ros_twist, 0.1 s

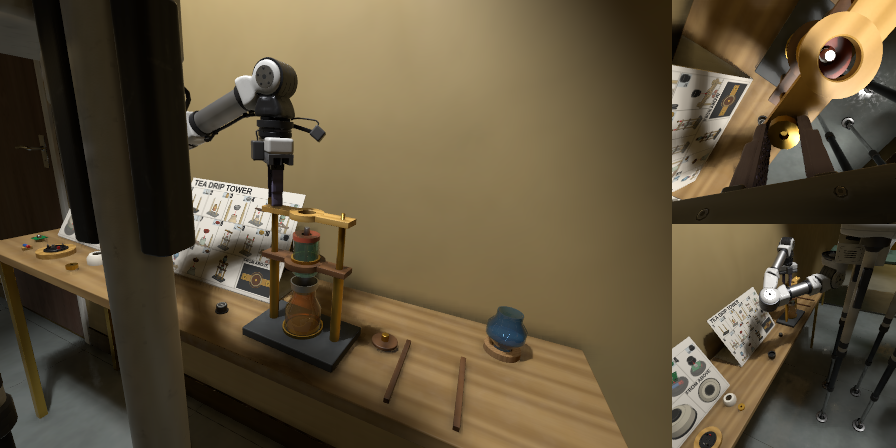R 500 -74 297, 1 0 -100, -78 -62 0, 27. Base. Camera -72 -369 432, 92 26 -28, 29 -96 6

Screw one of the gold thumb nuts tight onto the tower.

twist: {linear: {x: 0.000, y: -0.001, z: 0.000}, angular: {x: 0.09, y: 0.02, z: -0.15}}
gripper: {position: 0.021}
cmd_vel: {linear: {x: 0.000, y: 0.000}, angular: {z: 0.00}}
